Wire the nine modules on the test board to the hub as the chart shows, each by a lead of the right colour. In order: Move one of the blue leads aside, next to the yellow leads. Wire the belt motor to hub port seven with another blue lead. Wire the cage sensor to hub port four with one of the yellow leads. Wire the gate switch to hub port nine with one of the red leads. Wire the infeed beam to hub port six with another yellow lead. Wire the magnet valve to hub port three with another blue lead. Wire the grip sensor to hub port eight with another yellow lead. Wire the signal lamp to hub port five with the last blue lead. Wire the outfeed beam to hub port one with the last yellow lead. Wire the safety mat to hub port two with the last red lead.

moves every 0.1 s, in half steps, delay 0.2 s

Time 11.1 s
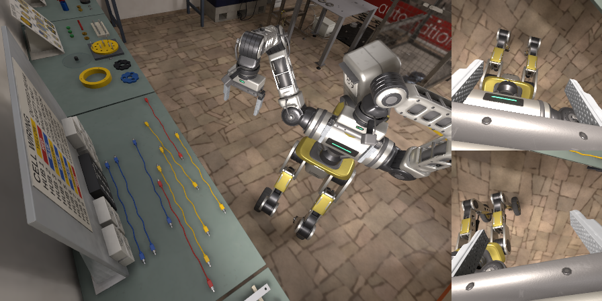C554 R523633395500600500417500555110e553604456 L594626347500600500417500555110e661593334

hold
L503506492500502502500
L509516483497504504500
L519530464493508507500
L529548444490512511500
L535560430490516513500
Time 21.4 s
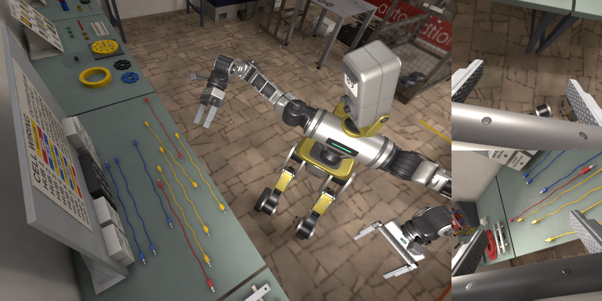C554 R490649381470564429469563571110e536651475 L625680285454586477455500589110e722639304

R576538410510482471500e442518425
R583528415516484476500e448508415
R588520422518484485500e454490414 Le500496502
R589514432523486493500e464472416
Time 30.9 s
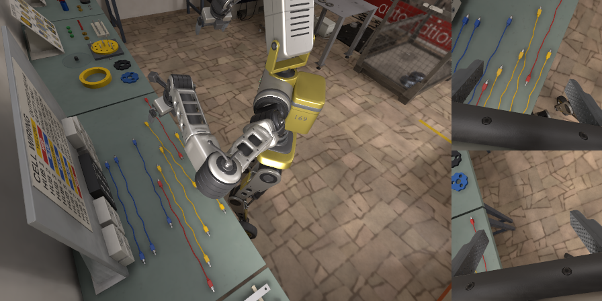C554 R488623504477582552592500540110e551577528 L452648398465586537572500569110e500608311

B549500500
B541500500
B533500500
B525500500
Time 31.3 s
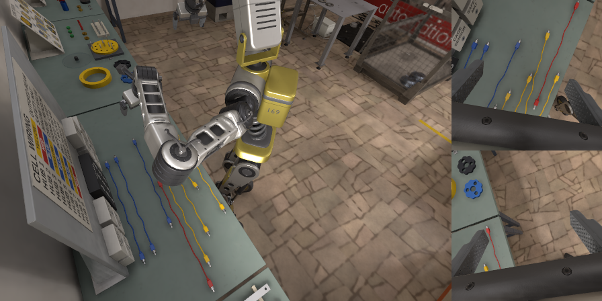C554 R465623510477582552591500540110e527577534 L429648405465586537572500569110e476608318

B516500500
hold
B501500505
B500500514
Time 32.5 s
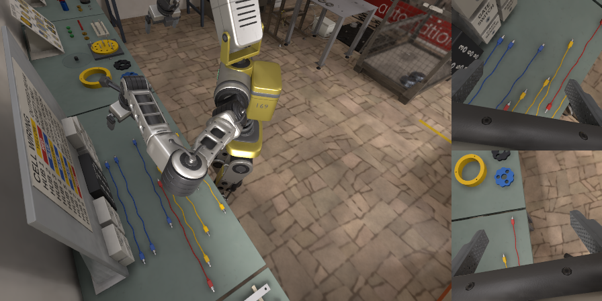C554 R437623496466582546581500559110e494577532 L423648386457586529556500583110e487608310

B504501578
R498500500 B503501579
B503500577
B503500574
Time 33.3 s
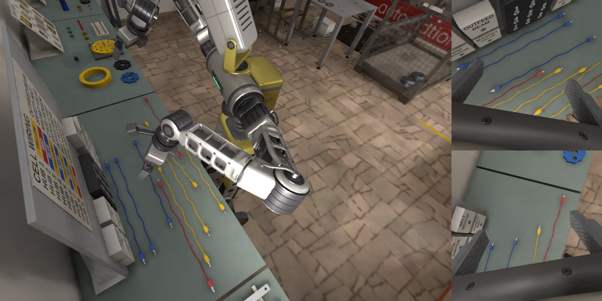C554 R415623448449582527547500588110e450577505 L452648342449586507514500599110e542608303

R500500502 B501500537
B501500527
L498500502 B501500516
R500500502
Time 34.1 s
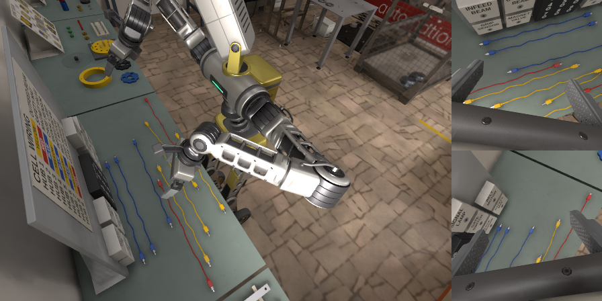C554 R413623428445582517531500595110e437577490 L467648330449586498496500600110e563608307

hold
hold
R499504496500502500460 L498502498500496500460
R497512492500504500460 L497504493500488500460
R496520485500506500460 L496508487500478500460
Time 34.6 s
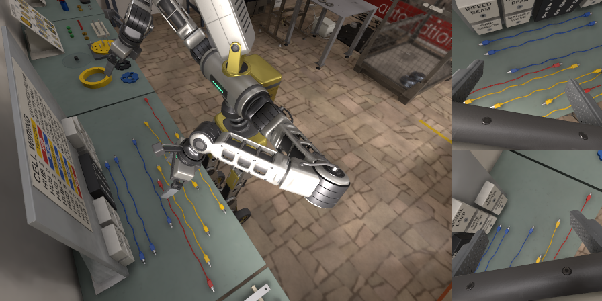C554 R413623428445582517531500595109e437577490 L467648330449586498496500600110e563608307

R495530481500510500460 L494514485500470500460
R491544478500512498470 L490528482500466500460
R487556478498512498500 L487538480500462500500
R485562480498512500500 L485542480498462500500
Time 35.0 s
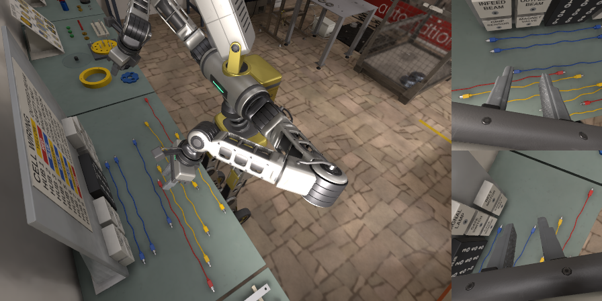C554 R412628424447582521537500593025e436577486 L466651328450586489478500598025e561606307

R485562480500514500500e484510459 L485544480498462500500
R487562478500514500500 L485544480500462500500
R487562476498512500500 L487544478500462502500e456504496
R485562478498512498500 L487544480500462502500e452508497
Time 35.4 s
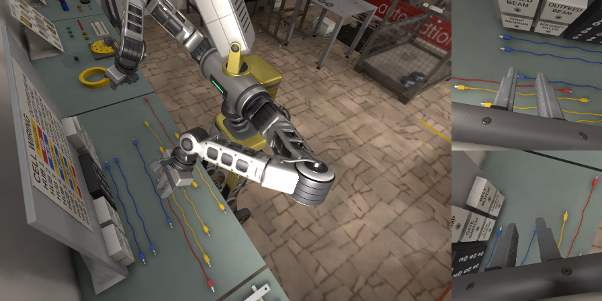C554 R409642420450582526546500589025e431580477 L462660323455586474451501587025e553604307

R485562480498512498500 L487544482500462500500
R485562480500512500500 L487544482500462500500
R487560480500512500500 L488544482500462500500
R487560478498512500500 L489544480500462500500
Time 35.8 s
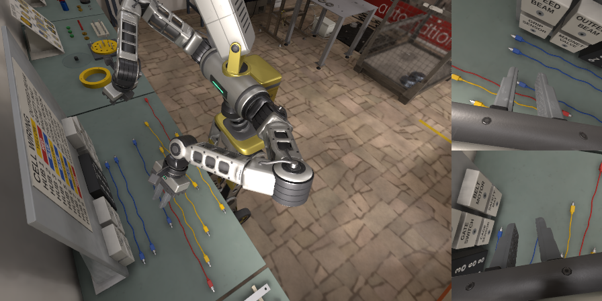C554 R406655415453583530554500584025e427585468 L460670319464586463428501570025e542605306

R487562478498512500500 L489544480498462500500
R485562480500512500500 L488544482498462502500
R485562478498512500500 L488544484500462502500
R487560478498514500500e483548465 L488544482500462500500
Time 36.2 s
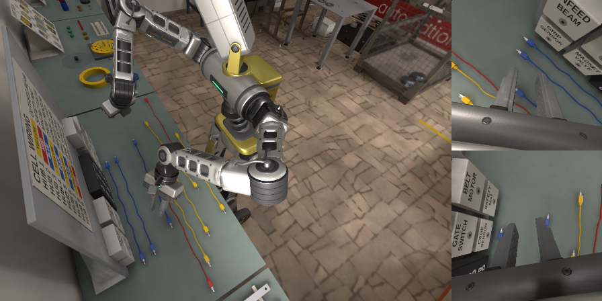C554 R403669410456583534562501578025e424592458 L457680315477585453411501546025e530606307

R487560478500514498500e485552467 L488544482500462500500
R485562478500512498500e489552466 L488546484500462500500
R485560480498512500500 L488546484500462500500
R487560480498512500500 L488544484500462500500
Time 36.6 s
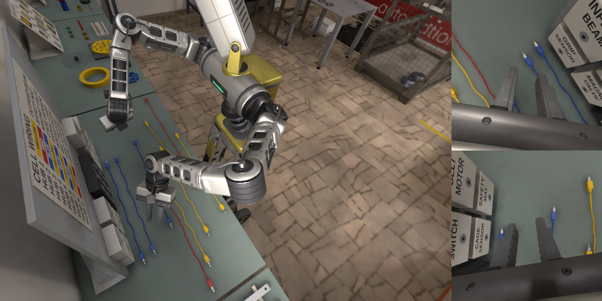C554 R400682405461584538570500571025e420602450 L454689311491585448402501519025e519611309

R487560478498512500500 L488544484500462502500
R485560478498512500500 L488546484500464502500
R485560478500512500500e502562474 L490546484500464500500
R487560480500512500500e504566474 L490546484500462500500
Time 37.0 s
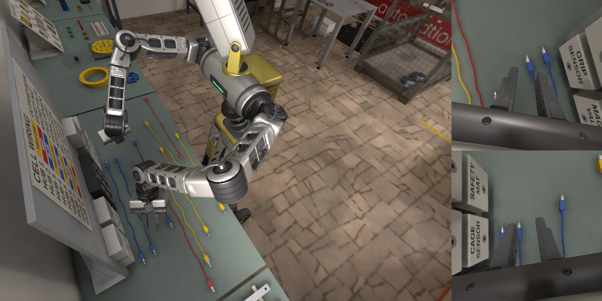C554 R397695401465584541576500564025e420613442 L452699307505585448401500490025e509618312

R487558480498512500500e508558471 L488546486500462500500
R487556480498512500500e513552468 L488546486498464500500
R488554482500510500500 L490544488498468502500
R492542489500508500500 L493536491500476502500
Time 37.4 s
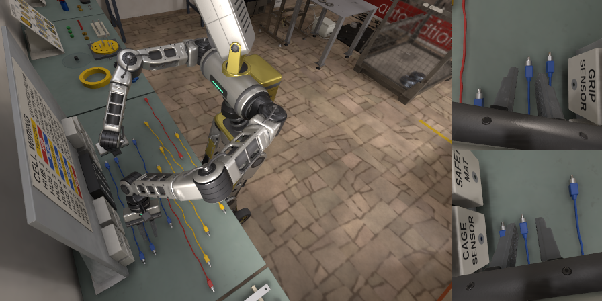C554 R393708396470585544582500557025e421626436 L449709304520585451407501462025e501627316

R493526491 L495522493500486500500
R497512495 L498512498500494500500
hold
R500500500
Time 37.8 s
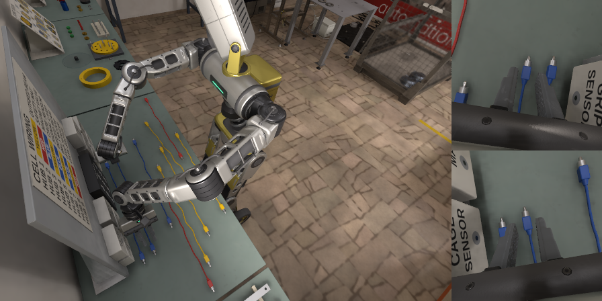C554 R392716394472585545585500553025e424635430 L448716302528585455415500448025e496634321

hold
hold
R500500500500502500500
R495512505 L503510492
R487532516500502500500 L509532481500496500500
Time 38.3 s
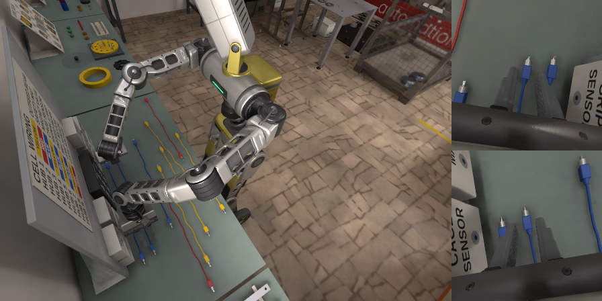C554 R392717394472585545585500553025e424635430 L448717302528585455415500448025e496635321

R487544520500502500500 L509546479
R492542511e503540505 L504544488
R498532502e506538499 L502532498
R500522502 L500522500
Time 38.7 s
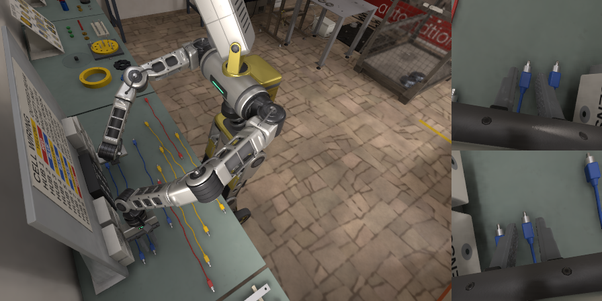C554 R390723397473585546586500551025e424639431 L449723299529585456416500446025e496639321

R500512500 L500512500
R500506498
L500500502
hold
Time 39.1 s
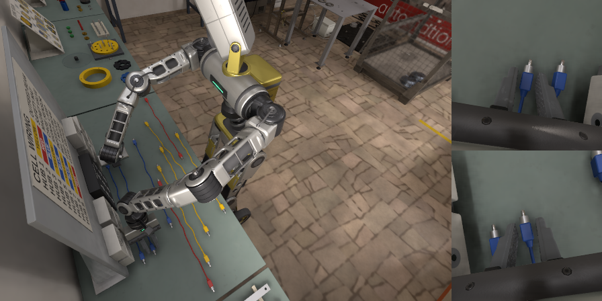C554 R390728397473585546586500551025e426645431 L450728299529585455416500446025e495642323

R500498500500502500475 L500500500500500500475
hold
R500500500500500500500
hold
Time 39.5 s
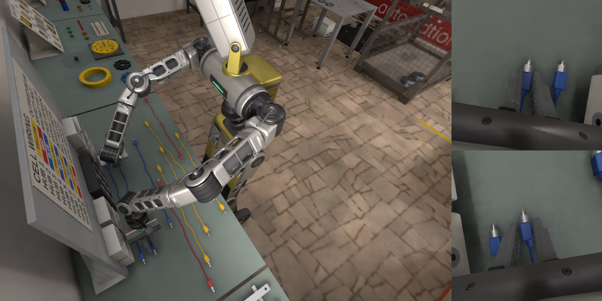C554 R390728397473585546586500551014e426645430 L450728299528585455416500446013e495642323

hold
hold
R509492505 L509492507
R520480513 L522480517
R537462524 L540464530
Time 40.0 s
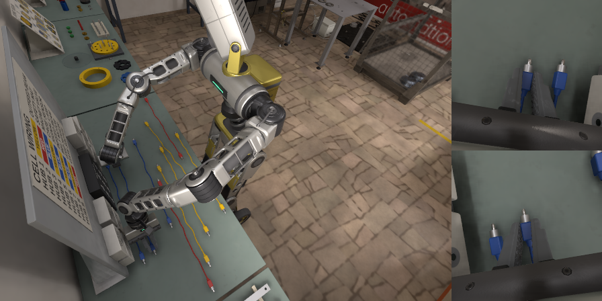C554 R390728397473585546586500551013e426645430 L450728299528585455416500446013e495642323

R554452532500498500500 L556452543500498500500e536442465
R563446540500496498500 L569446553500496500500e539442465
R566448544500496498500 L576446558500494498500
R566452546500496498500 L580452560500494498500
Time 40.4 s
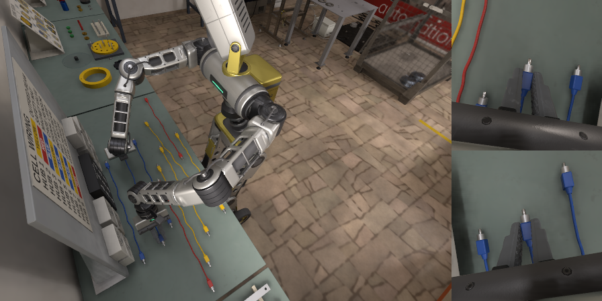C554 R399719402472585545585501552013e420636437 L459719307528585455416499446013e501633317

R562460546502494500500 L581460565500492498500
R554472546502490500500 L583472569500490498500
R545486549502488498500 L583486571500490498500
R535508548500486498500 L581508571500488498500
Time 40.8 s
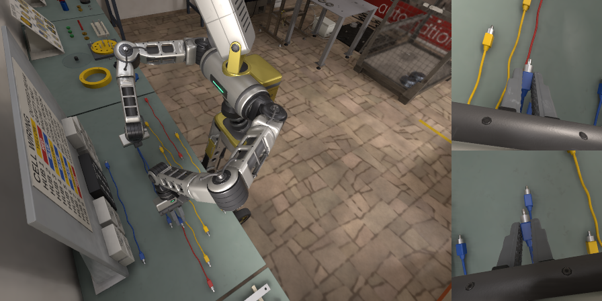C554 R413710412470585543583501556013e416625447 L476709320530585457418499442013e510625311

R528532543500486500500 L573534565500486498500
R520562529 L552562546e483538506
R512580516500496498500 L528580526
R505568507e500560500 L512568512e499562504
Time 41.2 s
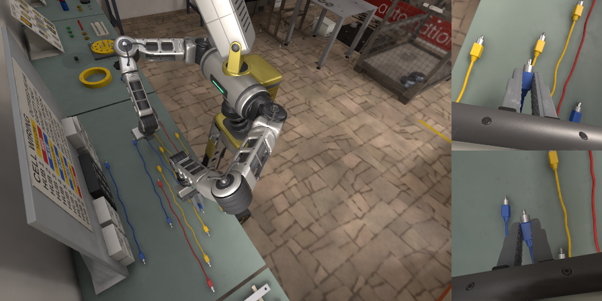C554 R420713422466585540577501564013e414624454 L493713335534585459424500436013e513627309

R502544502500500500500e502546502 L504544503
R502526500e502526498 L500526500
R502516498500500500510 L500516500500500500510
R500508500500500500509 L500508500500498500509
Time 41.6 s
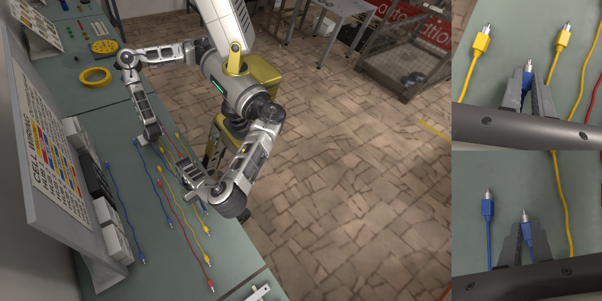C554 R421726423466585541576500565013e414635453 L495726337535585459424500435013e511638311

hold
hold
R500496500 L500496500
R500482500 L500482500
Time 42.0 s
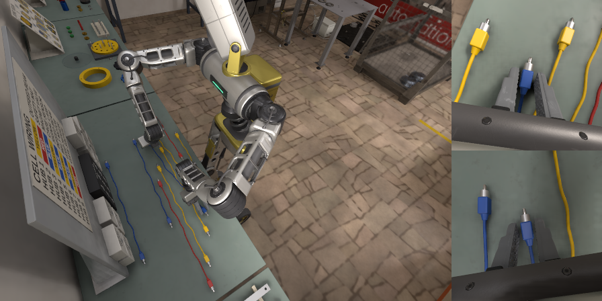C554 R421728423466585541576500565022e415637452 L495728337535585460424500435022e510639311

R500470500 L500470500
R500476500 L500476500
hold
hold
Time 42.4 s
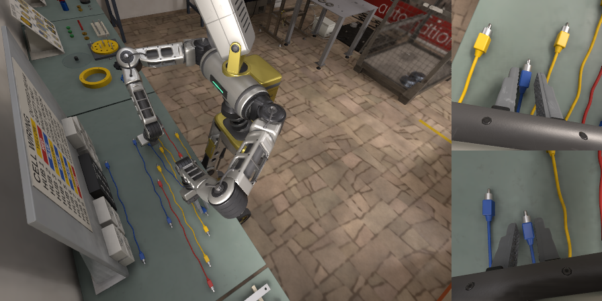C554 R421723423466585540576500565022e414635453 L495723337535585460424500435022e511637310

hold
R490492486500494502503 L482492487498508500503
R476482472499490504500 L460484470498518502500
R464478458499484506500 L438478454495526503500
R457478451499478508500 L425478444493532503500
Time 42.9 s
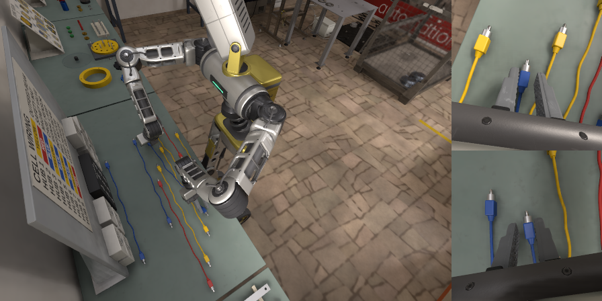C554 R420722422465585540575500566022e414634453 L494722336534584459423500436024e511636310

R449484448499476508500 L420484438492536503500
R445490447501476508500 L419490435492538503500
R445492447501476508500 L419492435492538503500
R445492447499476508500e502498488 L419492433493538505500e504502499
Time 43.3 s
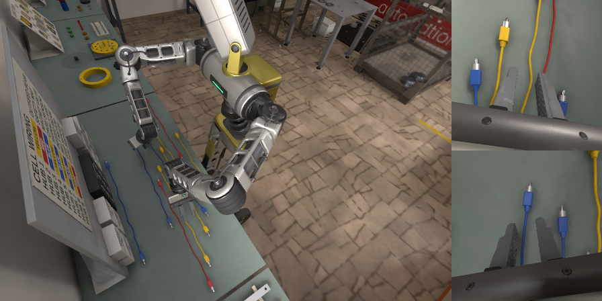C554 R411718412455583534565504576025e415630449 L479718324522583449411496456025e509631311

R445494447499476508500e507494479 L421494436493538505500
R445494447499478508500 L423494436492538503500
R443494445499476510500 L420494438492538503500
R445498449499476508500e503502490 L426498441493538503500e509520495
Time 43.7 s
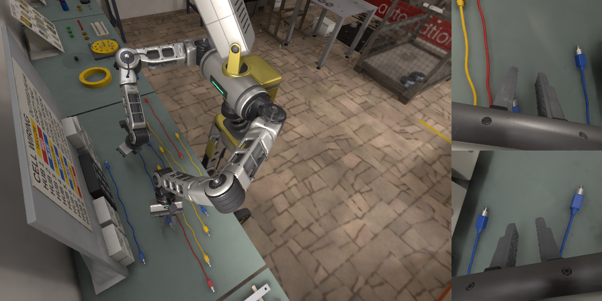C554 R399717401445580525550507587025e417630444 L461717310504580440402492483025e509630311

R454498455499480506500e503524496 L439500450495532503500e513520494
R467500467499486506500e503524496 L455502463495522503500
R482502483e503510496 L472500482497512504500
Re500506500
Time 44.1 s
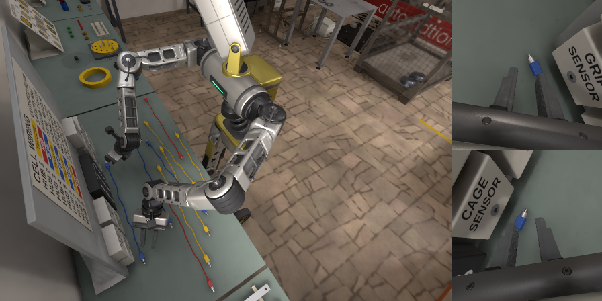C554 R388716390438577515534510593025e418632441 L446716297487577438401491510025e509632311

hold
R500496500
hold
hold
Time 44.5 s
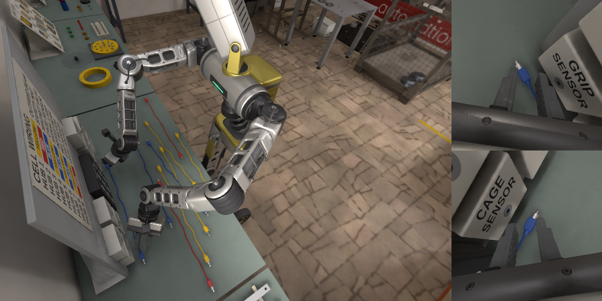C554 R385716387436576513531511594025e419634440 L442716295482576438402489515025e509633311

R491524493500500500509 L496522485500498500509
R484544487500502500500 L492544473
R487548490 L493548481500498500500
R492540497500500500500 L495540491
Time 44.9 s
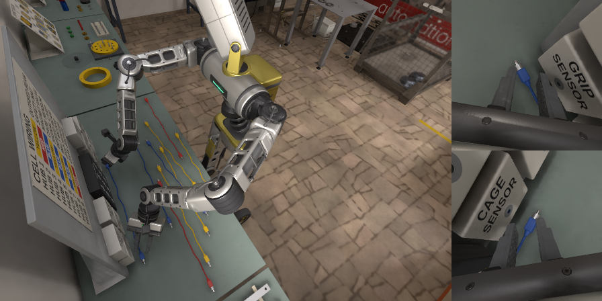C554 R385717387436576512531511594027e419635440 L442717294482576437402489514034e508634312

R490540499 L495540491
R494524499 L498520500
L502502502
R502504500
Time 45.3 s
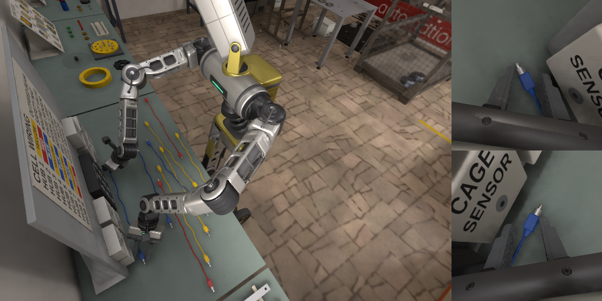C554 R383726386436576513532511594034e421642437 L441727291483576437401489513034e506640314

L498502500
L500500502500500500466
hold
hold
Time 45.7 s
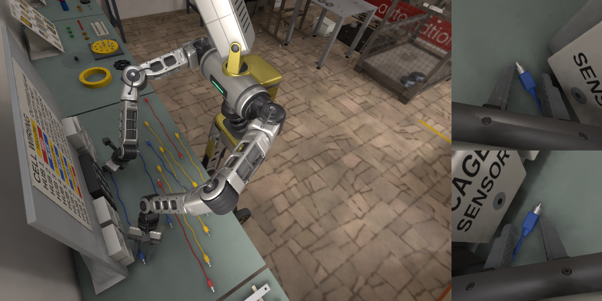C554 R383727386436576513532511594034e422642436 L441727291483576437402489514034e506640314

hold
R500500500500500500466 L500502500
L495502507
L490500515
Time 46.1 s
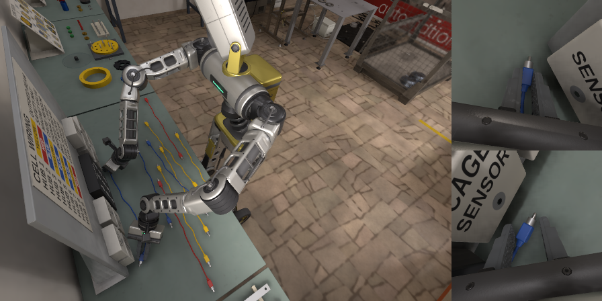C554 R383727386436576513532511594034e422642436 L441727291483576437402489514013e506640314

L492500513
L497500506
hold
hold
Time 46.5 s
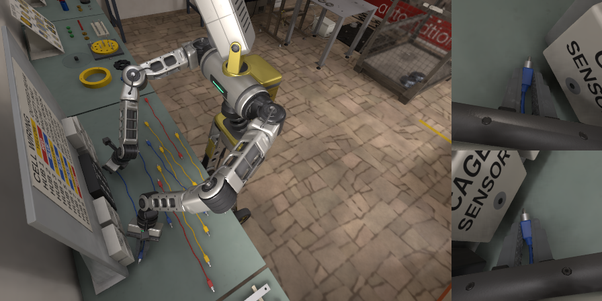C554 R383727385436576513532511594014e422642436 L440727293483576437402489513013e504640315

R501486504 L501486506
R505468509 L502470512
R510436514500496500500 L503442523500504500500
R513414518502490500500 L503422535498510498500
